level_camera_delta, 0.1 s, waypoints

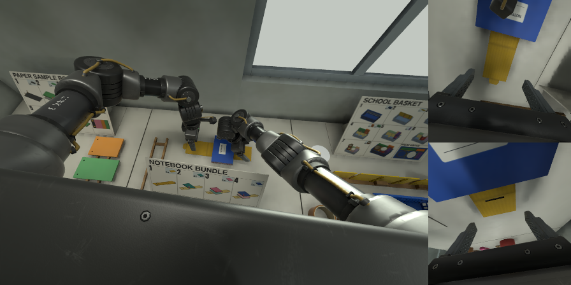R 162 776 373, 54 84 -7, 12 0 99, 96. L -87 713 401, 0 100 0, -12 0 -99, 96. Base. Head 9 62. Camera 822, 0 88 47, 100 0 0

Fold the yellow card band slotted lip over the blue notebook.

R504508500503501521500 L501500500500499500500 B499500500 E500499
